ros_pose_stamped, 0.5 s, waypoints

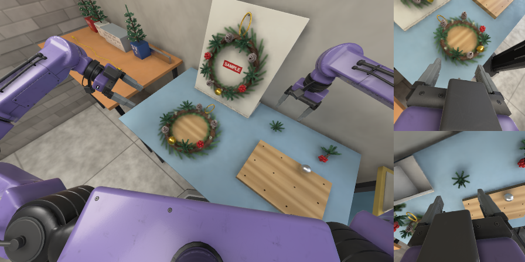R 518 -325 152, 0 1 -100, -64 -77 -1, 85. L 462 297 206, 2 -71 -71, -100 -3 1, 84. Base. Camera 117 9 572, 51 7 -86, 13 -99 0
right_pose: {position: {x: 0.5176, y: -0.3245, z: 0.1524}, orientation: {x: -0.940, y: 0.341, z: 0.002, w: 0.005}}
right_gripper: {position: 0.0846}
left_pose: {position: {x: 0.4623, y: 0.2968, z: 0.2057}, orientation: {x: 0.665, y: -0.642, z: 0.273, w: 0.267}}
left_gripper: {position: 0.0842}
base: {forward: 0.0000, left: 0.0000, turn_left: 0.000}

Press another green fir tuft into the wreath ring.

right_pose: {position: {x: 0.5195, y: -0.3306, z: 0.1430}, orientation: {x: -0.939, y: 0.343, z: 0.000, w: 0.004}}
left_pose: {position: {x: 0.4624, y: 0.2971, z: 0.2059}, orientation: {x: 0.665, y: -0.642, z: 0.273, w: 0.267}}
